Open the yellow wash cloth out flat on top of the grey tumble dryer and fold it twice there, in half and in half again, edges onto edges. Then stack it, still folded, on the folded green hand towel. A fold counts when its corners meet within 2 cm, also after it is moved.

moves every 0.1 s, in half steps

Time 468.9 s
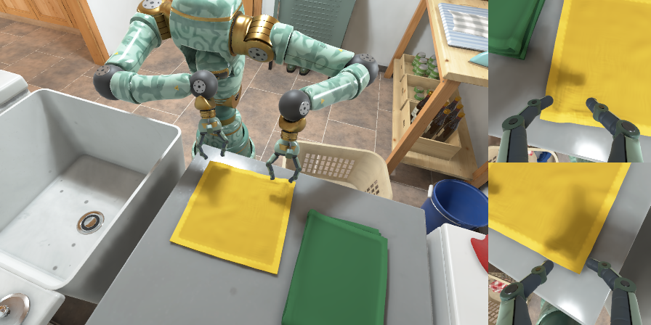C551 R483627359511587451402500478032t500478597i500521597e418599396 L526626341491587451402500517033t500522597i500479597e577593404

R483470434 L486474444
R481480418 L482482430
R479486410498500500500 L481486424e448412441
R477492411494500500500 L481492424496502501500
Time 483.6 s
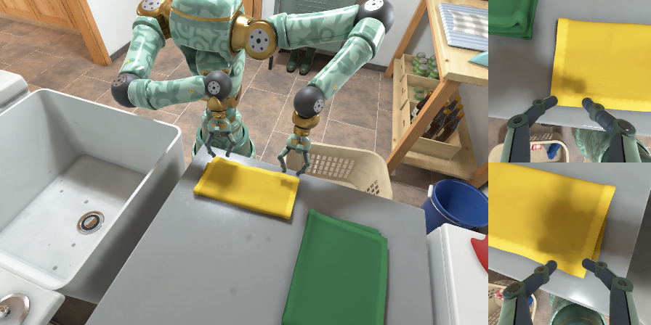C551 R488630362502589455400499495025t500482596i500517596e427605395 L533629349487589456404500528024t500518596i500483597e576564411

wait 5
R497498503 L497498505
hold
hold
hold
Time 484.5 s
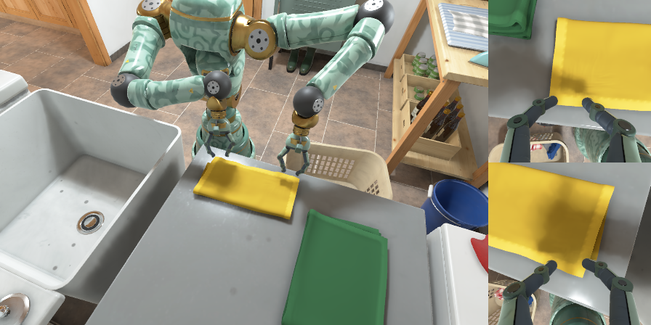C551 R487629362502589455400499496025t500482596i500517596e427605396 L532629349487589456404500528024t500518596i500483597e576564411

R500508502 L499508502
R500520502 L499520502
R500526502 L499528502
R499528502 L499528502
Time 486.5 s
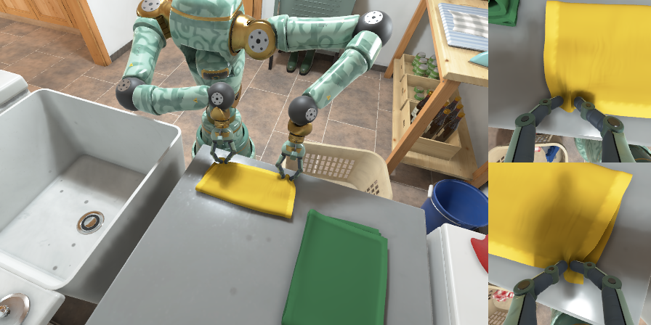C551 R489637362501589455400499496002t500493595i500505594e428609397 L531636350487589456404500528009t500508597i500489597e577570408

Ri500486493 L495504503t500494499i500501499
Rt500510495 Lt500493499i500501499
R500498500 Lt500496498i500506498
R500492500 L499496502t500492496i500514495
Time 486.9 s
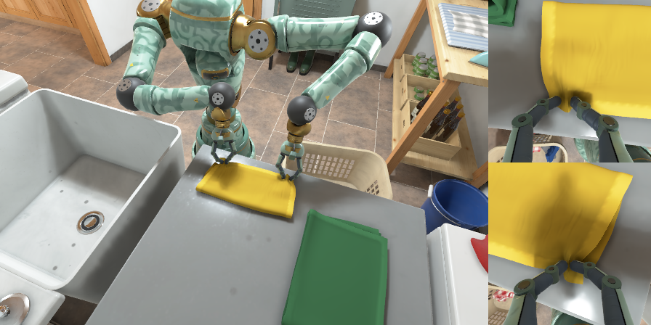C551 R490636362502589455400499495002t500493595i500505594e429609396 L530636350487589456404500528007t500505597i500487597e577570408

R500484498 L498488500t500488493i500521491
R497474495 L495478495t500486492i500523489
R495470495t500511495i500486493 L494470493
R496480499 L498478499
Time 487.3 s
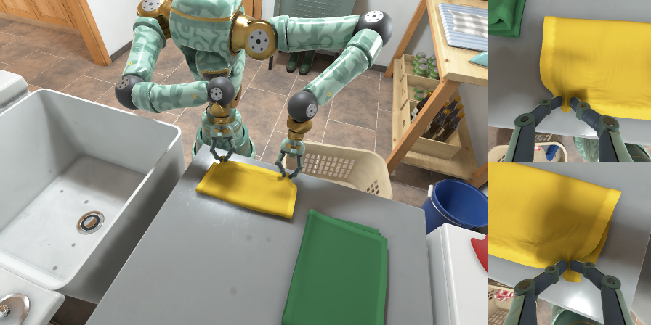C551 R489632360502589455400499496002t500493595i500505594e429606396 L530632348487589456404500528004t500504596i500489597e577569408

hold
Ri500485492 L499498502
Rt500512494
hold
hold
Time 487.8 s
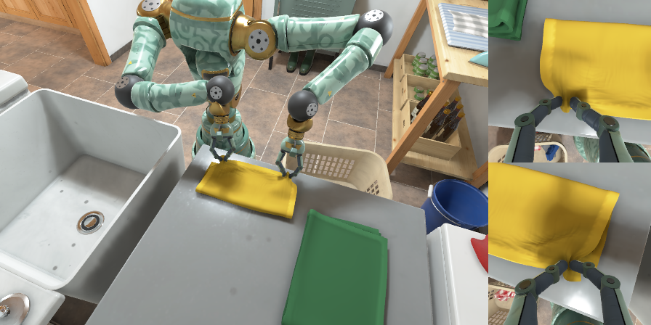C551 R489631360502589455400499495001t500493595i500505595e429606396 L530631348487589456404500528004t500504596i500489597e577569408

R497494497 L498492499
R495486487 L496486491
R492476477 L493478479
R488470470 L489470472
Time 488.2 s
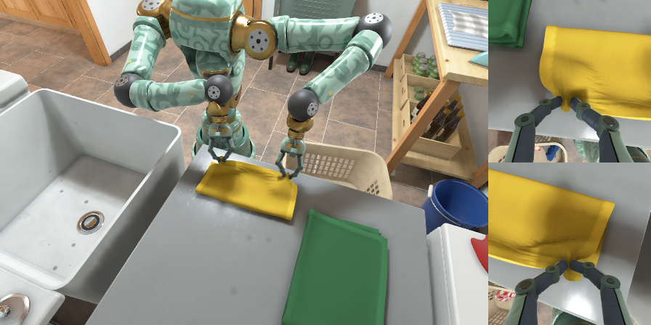C551 R488628357501589455400499496001t500493595i500505595e429604395 L529629345487589456404500528004t500504596i500489597e577571407

R489472472 L490470476
R491476480 L493476481
R493486489 L496486491
R497494497
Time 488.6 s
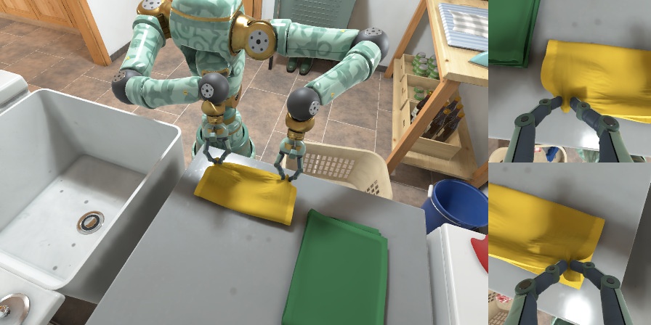C551 R487624352502589455400499495001t500493595i500505595e429601394 L527624340487589457404500528004t500504596i500489597e577578404

hold
hold
hold
hold
R502506508 L504504509
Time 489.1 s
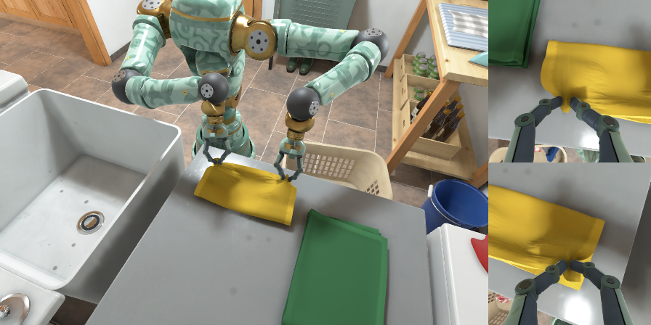C551 R487624351502589455400499496001t500493595i500505595e429601394 L527624341487589456404500528004t500504596i500489597e577578404

R505514511 L508514515
R510524514e502506501 L511522520
R511530518e505512503 L514528523
R508530516e505518505 L514530521
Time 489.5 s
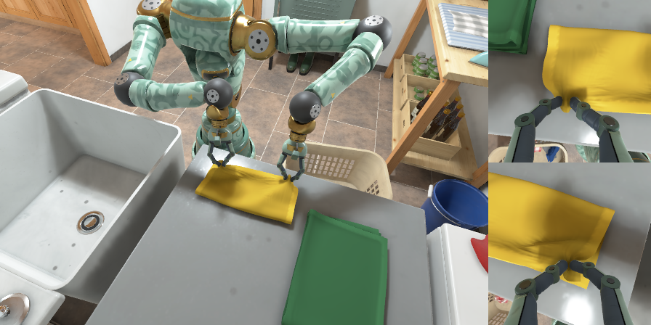C551 R489630354501589455400499495001t500493595i500505595e430603395 L530630345487589456404500528004t500504596i500489597e577571407

R507528513 L511528518
R506522509 L507522513
R504514509 L504514509
R501506506 L502508508
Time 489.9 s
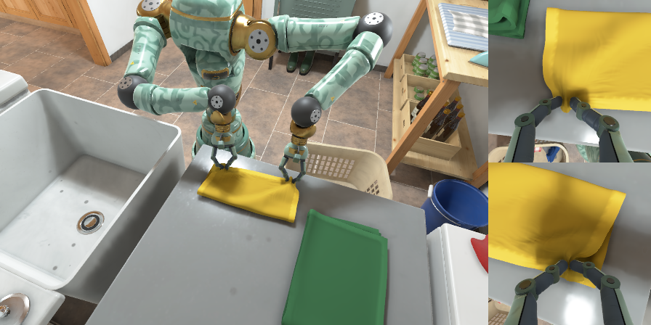C551 R490634356502589455400499495001t500493595i500505595e431606396 L532634347487589456404500528004t500504596i500489597e577570408

hold
L499498502
hold
Rt500511494 Lt500487493i500521489
Rt500505497i500492496 Lt500494496i500514493
Rt500494500i500506501 Lt500508499i500500498
Rt500486501i500516502 Lt500517500i500490500
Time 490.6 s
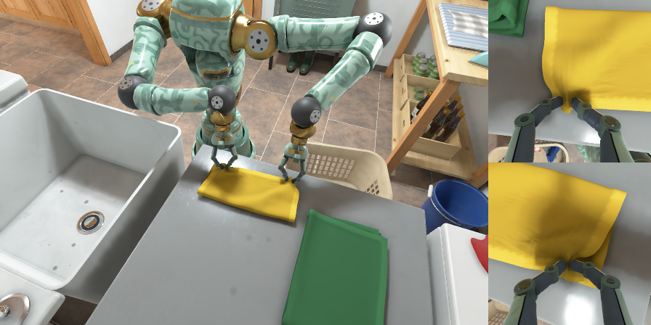C551 R490635356502589455400499495003t500491595i500505595e431607396 L532635347487589456404500528007t500507596i500489596e577570408

Rt500485501i500519502 Lt500517500i500487500
Ri500514502
Rt500496500i500506500 Lt500504500i500495500
Ri500502500
